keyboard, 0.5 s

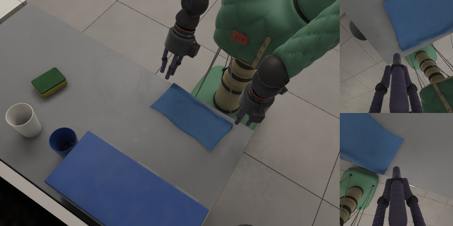R 52 780 567, -24 92 -32, -85 -36 -38, 26. L 282 775 400, 0 100 -1, -81 0 58, 26. Camera 857, 7 88 47, 100 -7 0

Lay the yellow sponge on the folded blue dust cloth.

R> a112 r20 s7 i5 q5 z42 L> d43 r42 s30
